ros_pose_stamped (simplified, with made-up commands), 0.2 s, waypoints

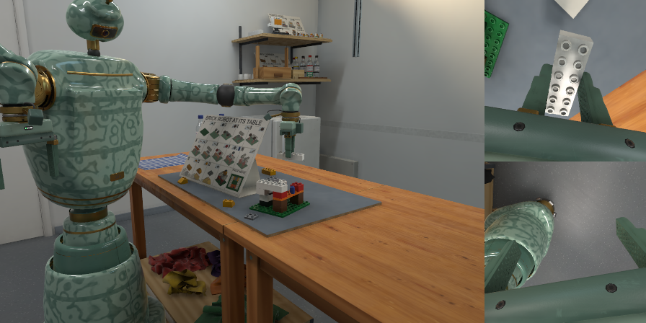R 294 -373 206, 0 0 -100, 0 -100 0, 110. L 609 408 149, 0 -1 -100, -8 100 -1, 30. Base. Camera 1052 -825 386, -45 87 -20, 89 46 -1
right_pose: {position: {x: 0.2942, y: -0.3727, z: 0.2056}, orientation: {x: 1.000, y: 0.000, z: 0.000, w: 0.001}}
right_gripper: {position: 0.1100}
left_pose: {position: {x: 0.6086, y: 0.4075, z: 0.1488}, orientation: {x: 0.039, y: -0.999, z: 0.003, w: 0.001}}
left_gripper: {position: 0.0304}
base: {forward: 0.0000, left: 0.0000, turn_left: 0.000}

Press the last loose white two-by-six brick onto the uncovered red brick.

right_pose: {position: {x: 0.2940, y: -0.3729, z: 0.2054}, orientation: {x: 1.000, y: 0.000, z: 0.000, w: 0.000}}
left_pose: {position: {x: 0.6401, y: 0.3655, z: 0.1489}, orientation: {x: -0.009, y: -1.000, z: 0.002, w: -0.005}}
left_gripper: {position: 0.0205}
base: {forward: -0.0002, left: 0.0001, turn_left: 0.000}
